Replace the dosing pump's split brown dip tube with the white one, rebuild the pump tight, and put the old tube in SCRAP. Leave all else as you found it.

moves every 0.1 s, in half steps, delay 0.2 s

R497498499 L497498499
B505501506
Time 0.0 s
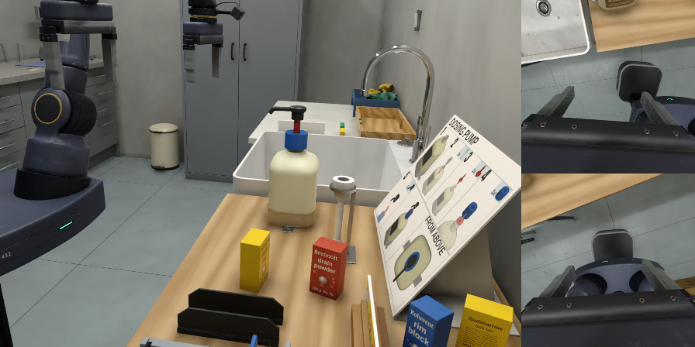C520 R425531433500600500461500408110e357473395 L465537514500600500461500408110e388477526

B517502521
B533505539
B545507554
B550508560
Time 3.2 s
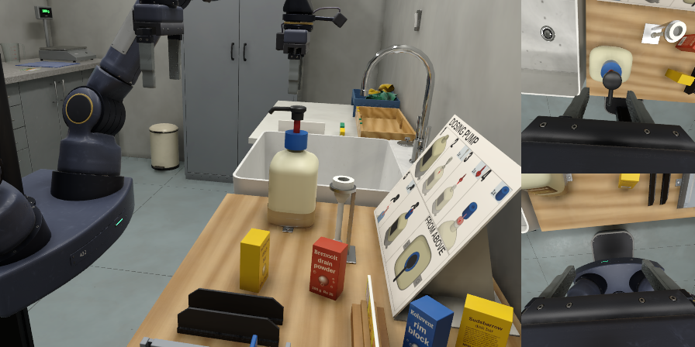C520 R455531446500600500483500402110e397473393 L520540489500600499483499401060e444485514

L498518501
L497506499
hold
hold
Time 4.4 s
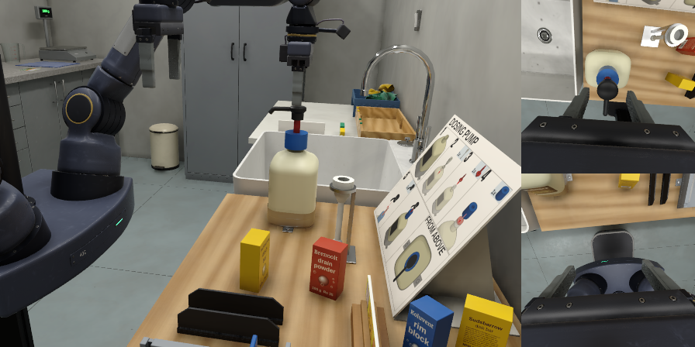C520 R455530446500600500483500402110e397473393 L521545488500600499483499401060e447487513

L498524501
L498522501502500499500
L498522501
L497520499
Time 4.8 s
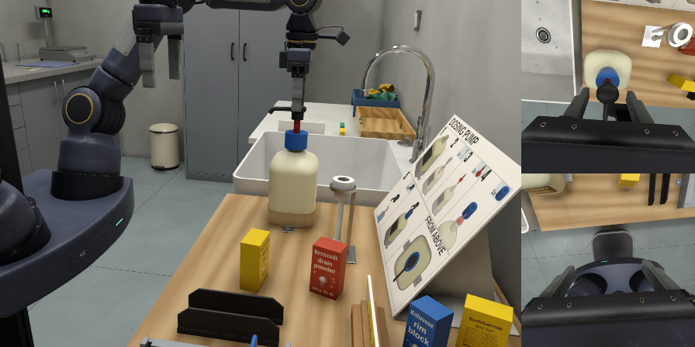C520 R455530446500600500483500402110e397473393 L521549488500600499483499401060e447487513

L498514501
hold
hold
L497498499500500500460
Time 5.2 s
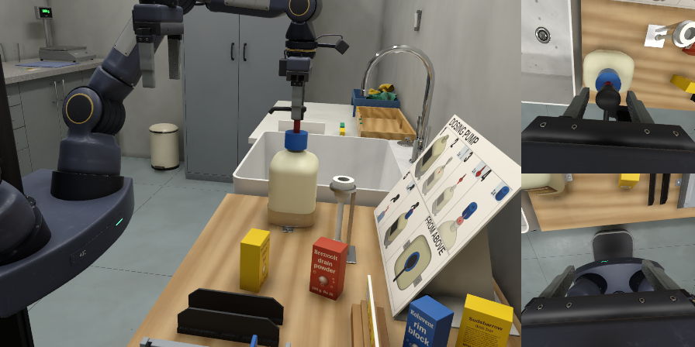C520 R455530446500600500483500402110e397473393 L521553488500600500483500401060e447487514

L497498499500500500460
L497498499500500500460
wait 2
L497498499500500500460
L497498499500500500490
L497498499500500500490
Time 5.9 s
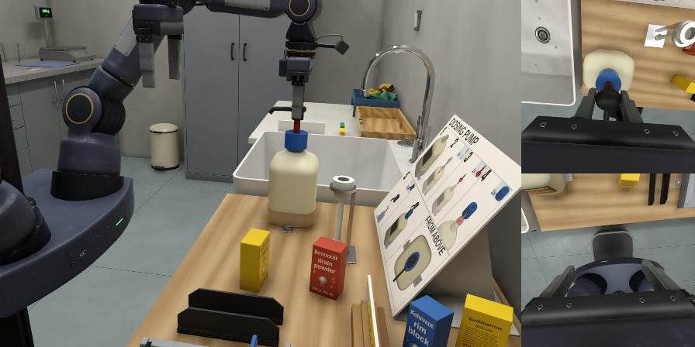C520 R455530446500600500483500402110e397473393 L521553488500600500483500401037e447487514

L497498499500500500490
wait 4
L499496498
L499492498
L499490498
L497488499
L497486499
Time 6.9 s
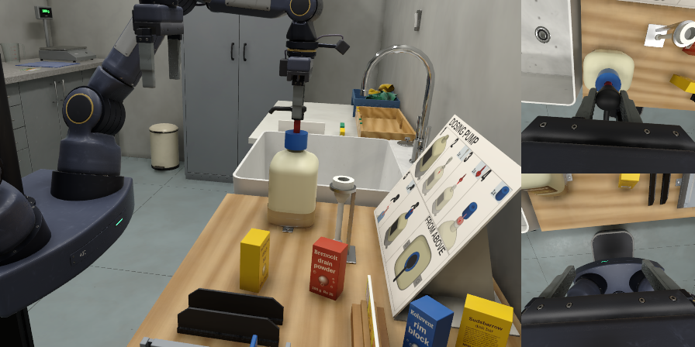C520 R455531446500600500483500402110e397473393 L521553488500600500483500401037e448487513

L497492499
L498492501
L498492501
L497490499
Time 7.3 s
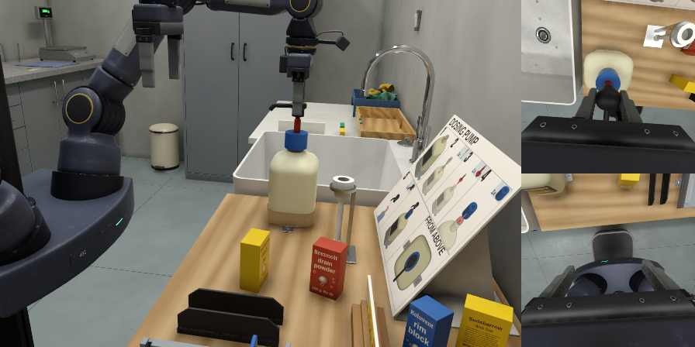C520 R455530446500600500483500402110e397473393 L521551488500600500483500401037e447487513

L497490499
L497488499
L498488501
L497486499
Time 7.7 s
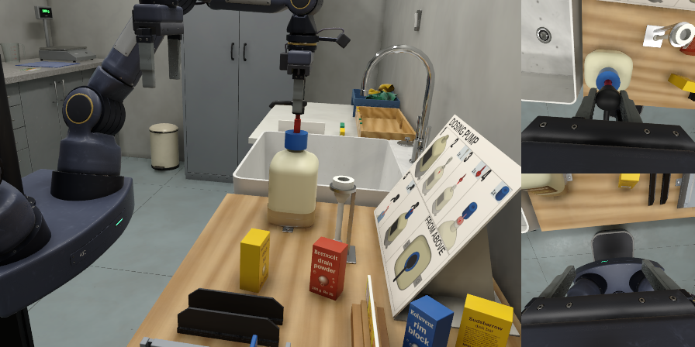C520 R455531446500600500483500402110e397473393 L521549488500600500483500401037e447487513

L497482499
L497480499
L497482499
L497484499
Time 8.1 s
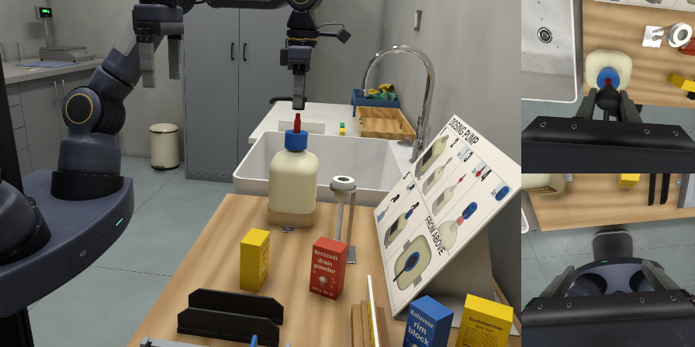C520 R455531446500600500483500402110e397473393 L521547488500600500483500401037e447487513

L497486499
L497490499
hold
hold
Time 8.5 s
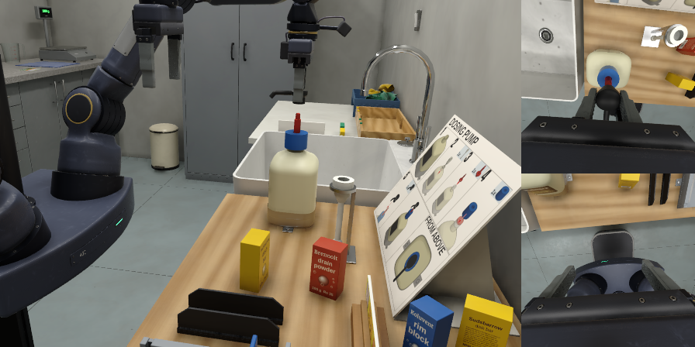C520 R455531446500600500483500402110e397473393 L521544488500600500483500401037e447487513

hold
L486500503
L472500507
L456502513
L445502517
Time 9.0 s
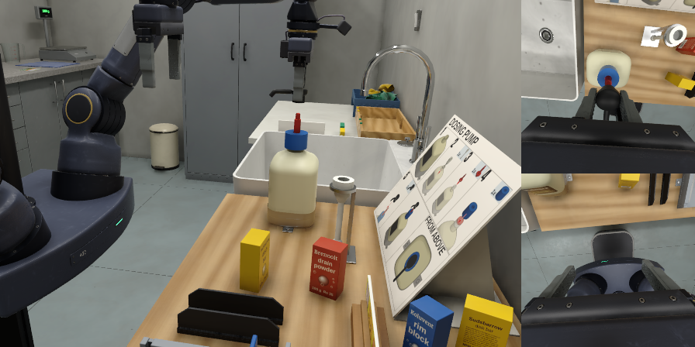C520 R455531446500600500483500402110e397473393 L521543488500600500483500401037e446486513

L430504525
L423506528
L417514530
L420524527
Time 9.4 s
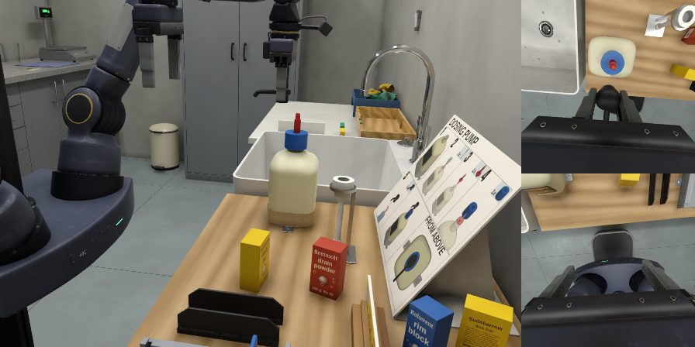C520 R455530446500600500483500402110e397473393 L510544492500600500483500401037e436482518

L435544521
L454564514
L475578508
L490582502
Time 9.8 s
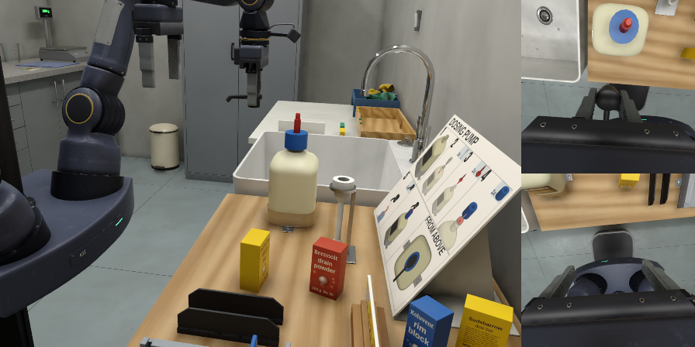C520 R455530446500600500483500402110e398473393 L495550497500600500483500401037e422478523

L496584500
L496586501
L498588501
L499586498
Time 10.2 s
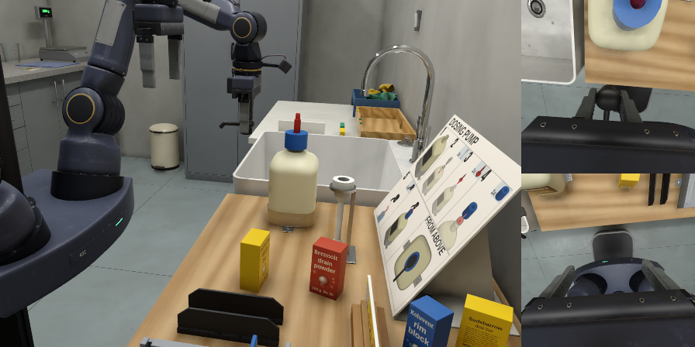C520 R455531446500600500483500402110e398473393 L492567498500600500483500401037e424479523

L497588499
L497588499
L497584499
L497584499
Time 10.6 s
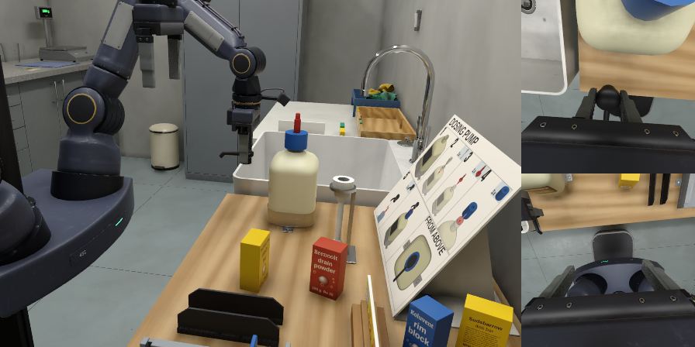C520 R455530446500600500483500402110e398473393 L492586499500600500483500401037e433482522

L498576501
L498562501
L497546499
L497532499
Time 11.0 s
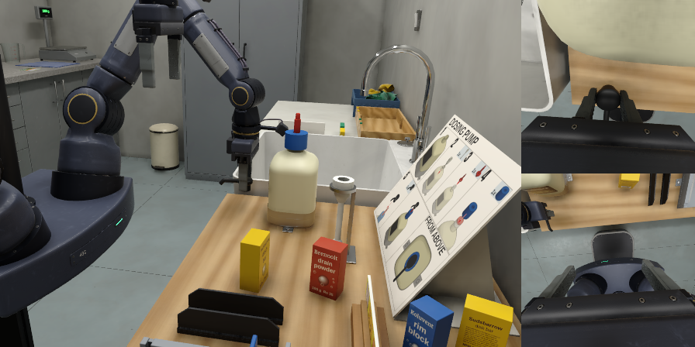C520 R455531446500600500483500402110e397473393 L492603499500600500483500401037e444487520

L499520498
L499514498
L499510498
L497508499
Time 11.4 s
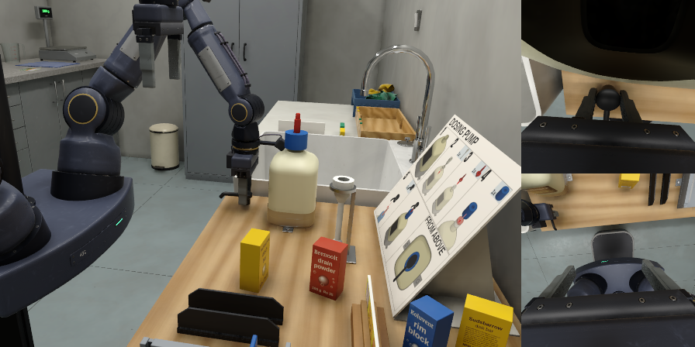C520 R455530446500600500483500402110e397473393 L492611499500600500483500401037e449490519

L497504499
L498504501
hold
hold
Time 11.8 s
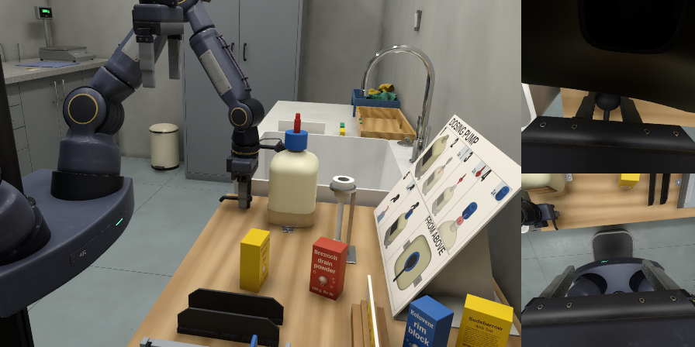C520 R455530446500600500483500402110e397473393 L492613498500600500483500401037e451491518

hold
L497498499500500500536
hold
hold
hold
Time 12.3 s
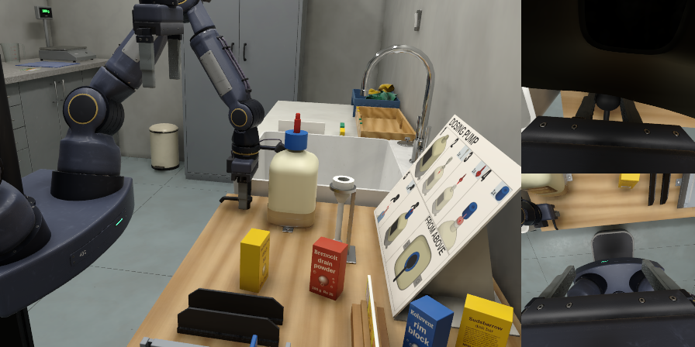C520 R455530446500600500483500402110e397473393 L492614499500600500483500401037e451491518

hold
hold
hold
hold
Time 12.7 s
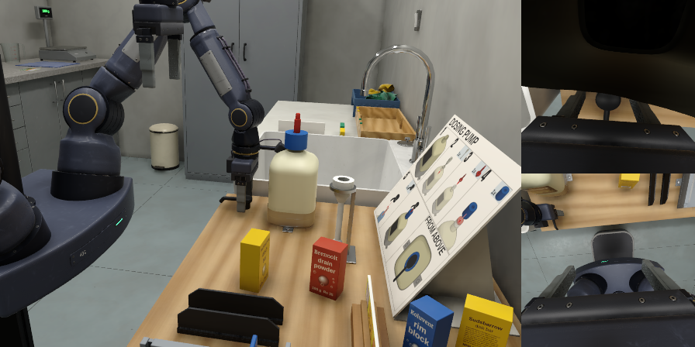C520 R455530446500600500483500402110e397473393 L492614499500600500483500401073e451491518

L499488498
L499470498
L499442498
L497420499
L497428499
L497462497
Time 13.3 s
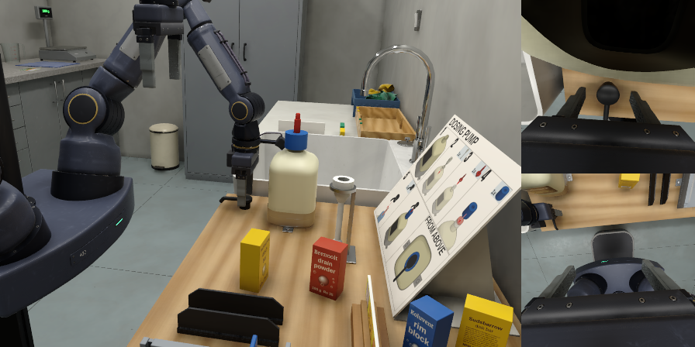C520 R455531446500600500483500402110e397473393 L492608499500600500483500401073e447488519

L499490498
hold
hold
hold
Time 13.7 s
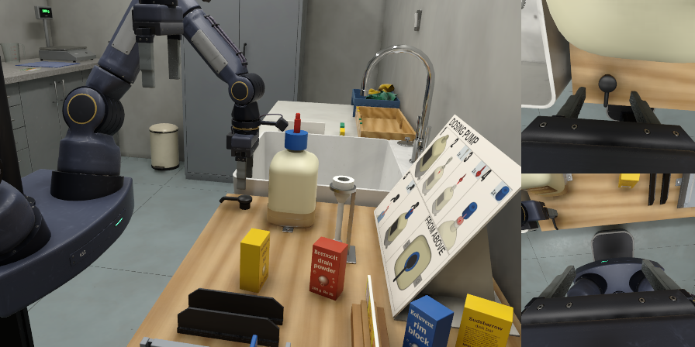C520 R455531446500600500483500402110e398473393 L492599498500600500483500401073e441485520

L497460499499510498500
L498426501499518498500
L496422501500528500500
L496444500501536502500
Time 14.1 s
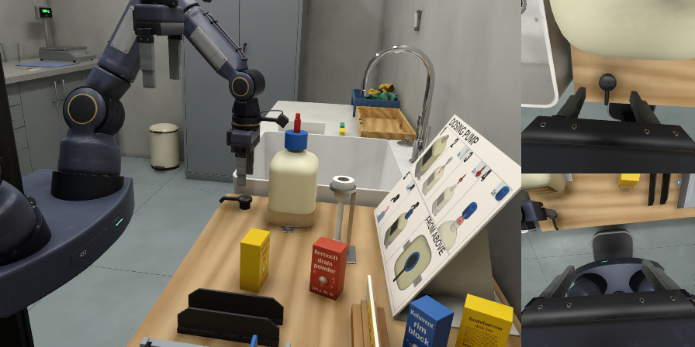C520 R455531446500600500483500402110e397473393 L492594498501600500478500402073e439484521

L499454498501540502500
L499458498500540500500
L497458497500540500500
L497456497502540499500
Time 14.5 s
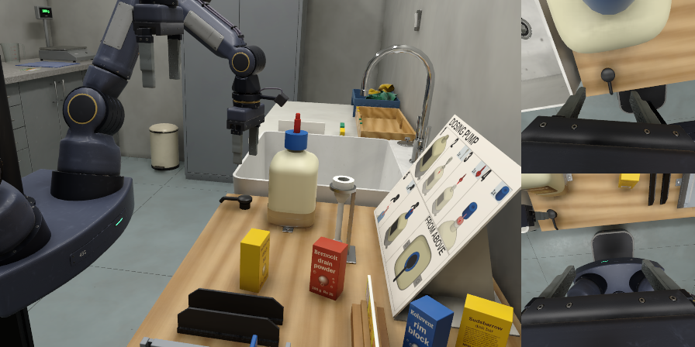C520 R455531446500600500483500402110e398473393 L492582498500600500455500411073e431481523

L497458499502540499500
L499456498500540500500
L497458499500538500500
L497458499500540500500
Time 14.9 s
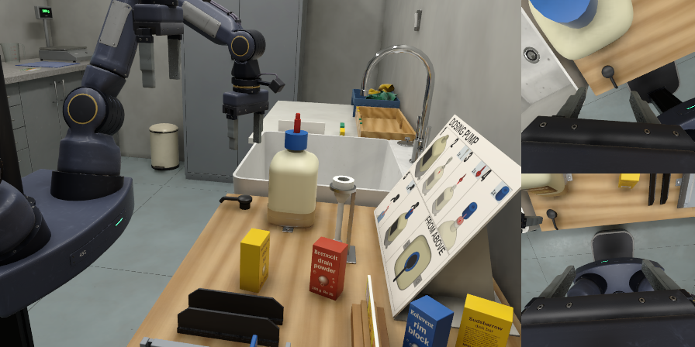C520 R455531446500600500483500402110e398473393 L492573498500600500431500428073e427480524

L497458499500540500500
L498456501500540500500
L497458499500538500500
L497458499500538500500
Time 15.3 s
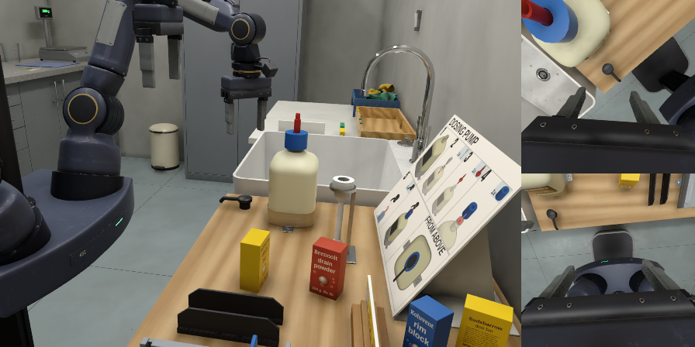C520 R455530446500600500483500402110e398473393 L492565498500600500413500450073e423479525

L498456501500540500500
L498458501500540500500
L499456498500540500500
L501458497500540500500
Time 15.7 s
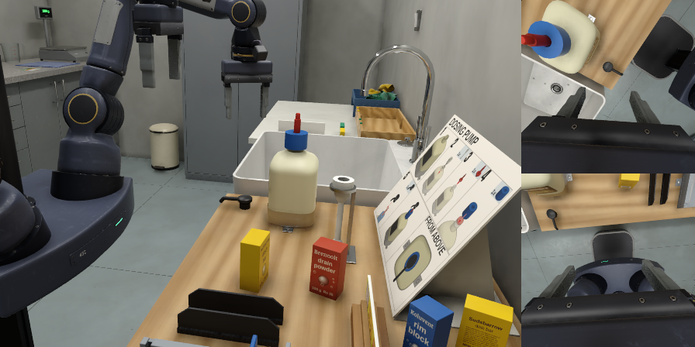C520 R455531446500600500483500402110e398473393 L492556498500600500403500477073e421479526

L507464495500540500500
L514474492502540499500
L526486490502540499500
L535496486500538500500
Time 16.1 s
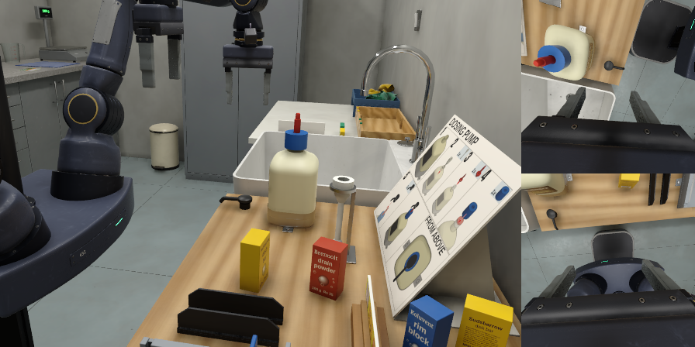C520 R455530446500600500483500402110e398473393 L493548498500600500400500506073e420479526

L540500482500538500500
L540500482500540500500
L538498483500540500500
L539498485500538500500
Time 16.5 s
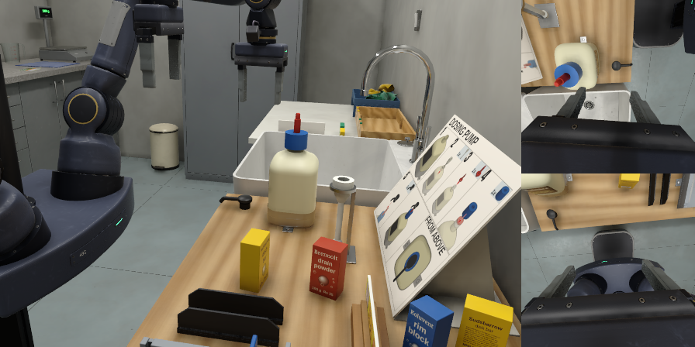C520 R455531446500600500483500402110e398473393 L501547495500600500406500534073e427480524

L541498484500538500500
L543498483500540500500e548522496
L541498484499540498500
L539500485499540498500
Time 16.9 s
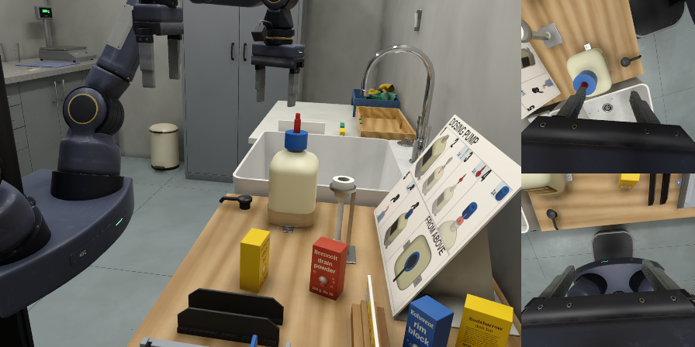C520 R455530446500600500483500402110e397473393 L510547492499600500419499559073e437484522

L537500484502540499500
L535504484500538500500
L525512488500540500500
L513522495499540498500
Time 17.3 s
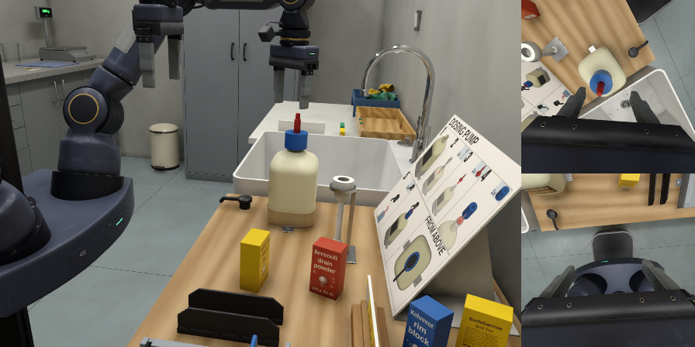C520 R455531446500600500483500402110e397473393 L518547489499600501440499580073e446488521

L503528497499540498500
L499530498500538500500
L499526498500532500500
L497518499500522500500
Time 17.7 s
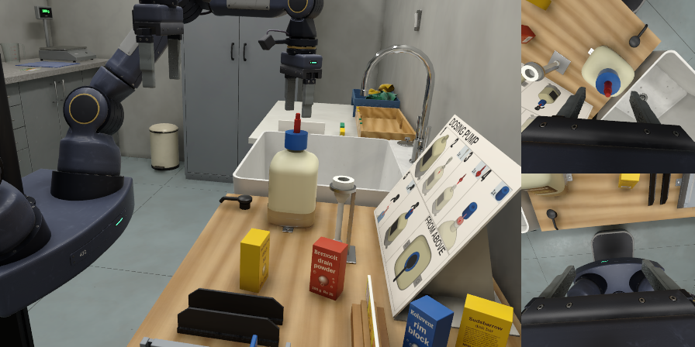C520 R455530446500600500483500402110e397473393 L521552488500600500465500594073e450491521

L498508501499512498500
L497502499
hold
hold
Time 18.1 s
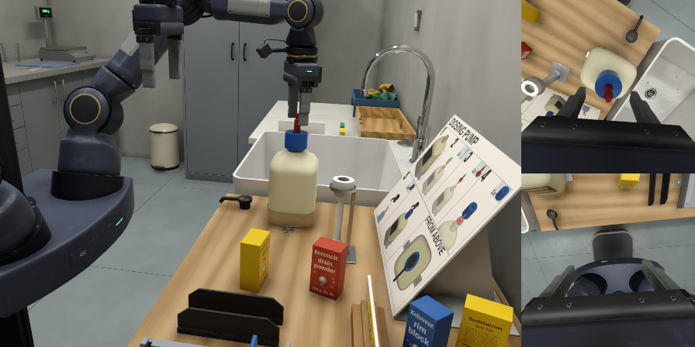C520 R455530446500600500483500402110e397473393 L521556488500600500478500598073e451492522

L498514501
L496530501
L496540501
L497540499
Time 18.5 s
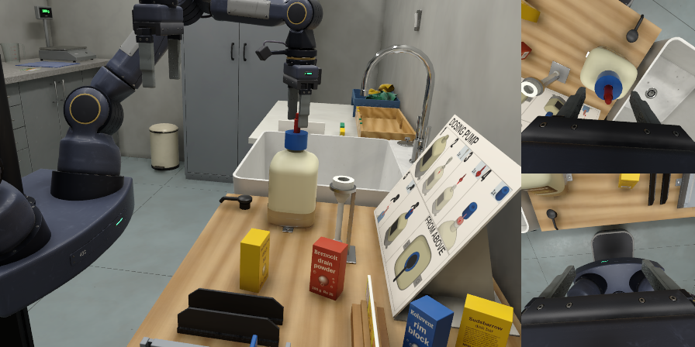C520 R455530446500600500483500402110e397473393 L521558488500600500478500598073e451492522

L497536499
L497528499
L497520499
L497514499
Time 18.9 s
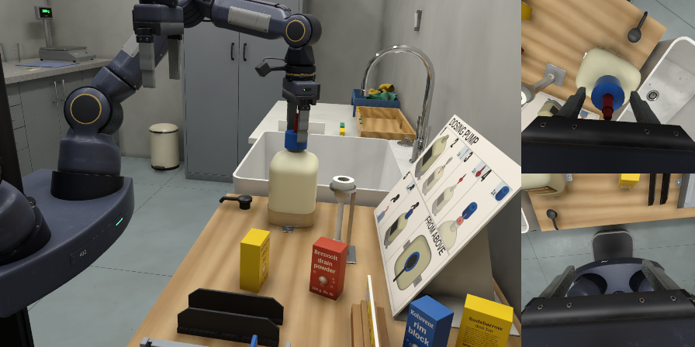C520 R455531446500600500483500402110e397473393 L521566488500600500478500598073e452493523

L497508499
hold
hold
L497498499500500500460
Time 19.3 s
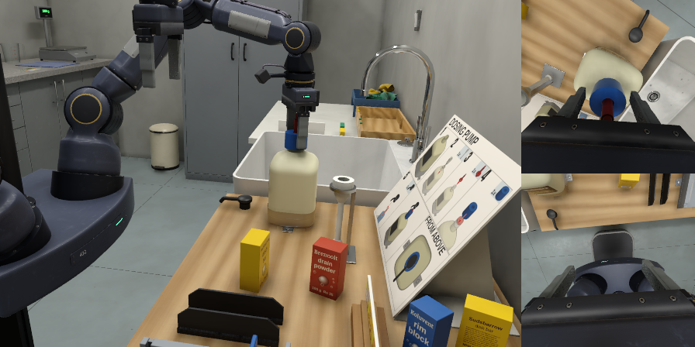C520 R455531446500600500483500402110e397473393 L521569488500600500478500598073e453494523

L497498499500500500460
L497498499500500500460
L497498499500500500460
L497498499502500499460
L498498501502500499490
